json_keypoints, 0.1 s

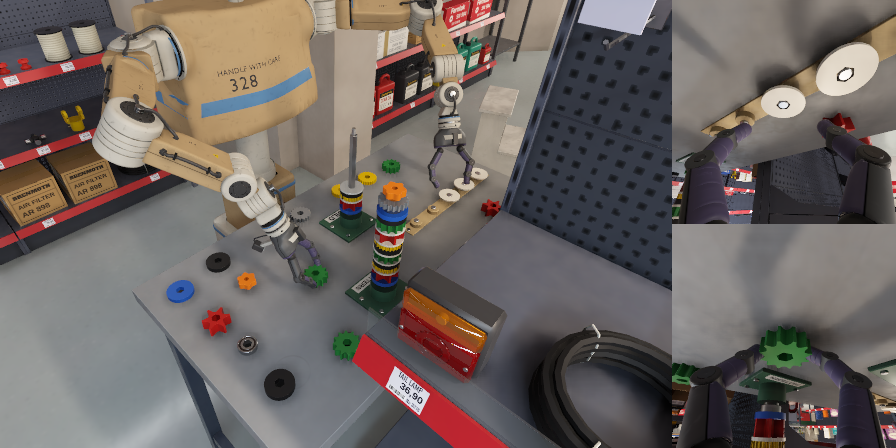R 473 -186 20, 41 28 -87, -58 82 -1, 43, tips 0 -29 145, 0 30 146. L 521 305 64, 41 -28 -87, 55 84 -1, 74, tips 0 46 146, 0 -45 147. Base. Camera 987 -646 754, -53 55 -65, 71 70 1
{"right": {"points": [423.7, -219.8, 123.8, 491.0, -211.6, 20.0, 454.6, -159.9, 19.7], "thumb": [0.0, -29.5, 145.3], "index": [0.0, 30.3, 146.1]}, "left": {"points": [471.3, 339.1, 168.2, 546.4, 344.6, 63.6, 495.0, 266.1, 64.6], "thumb": [0.0, 45.7, 145.8], "index": [0.0, -44.8, 146.6]}, "base": [0.0, 0.0, 0.000]}

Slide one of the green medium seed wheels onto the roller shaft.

{"right": {"points": [423.9, -219.9, 124.7, 487.1, -205.8, 20.8, 459.0, -166.0, 20.5], "thumb": [0.0, -18.2, 142.5], "index": [0.0, 13.3, 142.2]}, "left": {"points": [471.3, 339.2, 168.1, 546.5, 344.9, 63.5, 494.8, 265.9, 64.6], "thumb": [0.0, 46.4, 145.8], "index": [0.0, -45.5, 146.5]}}
